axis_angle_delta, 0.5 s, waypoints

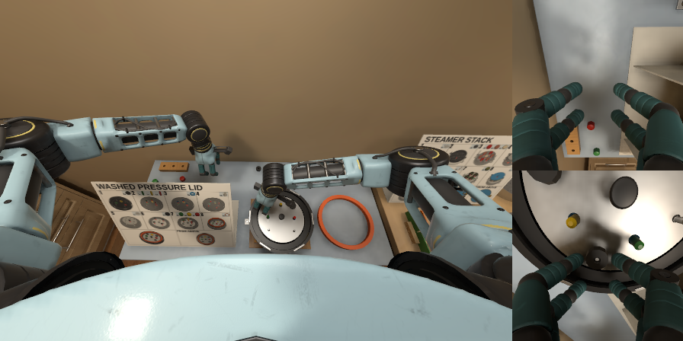R 342 -33 90, 4 8 -100, -88 47 0, 30, tips 19 -23 131, 19 23 131, -19 22 131, -19 -22 130. L 460 171 156, 0 0 -100, -100 3 0, 34, tips 18 25 131, 19 -25 131, -19 -25 131, -19 25 131. Base. Head 0 60. Camera 121 1 729, 49 0 -87, 0 -100 0

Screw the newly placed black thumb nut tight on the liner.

right position: -1.6 0.1 -0.1; rotation: 0.00 0.00 1.00 52.0; gripper: 2.3; thumb: 0.0 0.4 -0.1; index: 0.0 -0.2 0.1; middle: 0.0 -0.2 0.1; ring: 0.0 0.1 0.0
left position: 0.0 0.0 0.0; gripper: 3.4; thumb: 0.0 0.1 0.0; index: 0.0 0.0 0.0; middle: 0.0 0.0 0.0; ring: 0.0 0.0 0.0
base: 0.0 0.0 0.0
